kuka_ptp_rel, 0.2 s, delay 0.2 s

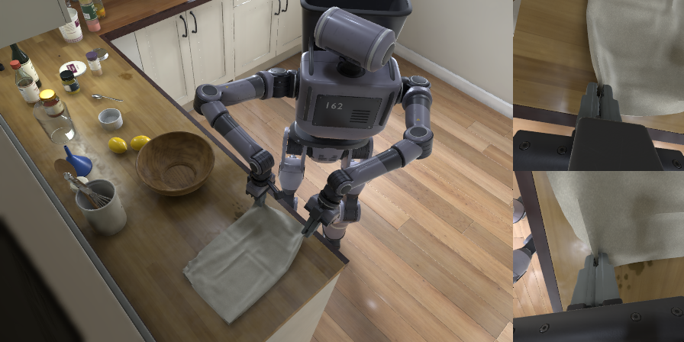R joints 110 53 -114 103 -80 80 -7, 447 -285 63, 1 0 -100, 81 -59 0, 4. L joints 98 -7 -104 58 -84 54 -156, 558 -124 71, 33 -36 -87, -67 -74 5, 6. Torso joints 386. Camera 1218 -273 1193, -62 -2 -78, -7 100 2

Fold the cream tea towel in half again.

R: PTP_REL {A1 0.24, A2 -0.34, A3 0.19, A4 -0.55, A5 0.43, A6 0.79, A7 -0.57}
R: GRIP(0.0)
L: PTP_REL {A1 0.27, A2 0.48, A3 0.06, A4 1.00, A5 -0.48, A6 -0.77, A7 0.94}
L: GRIP(4.6)
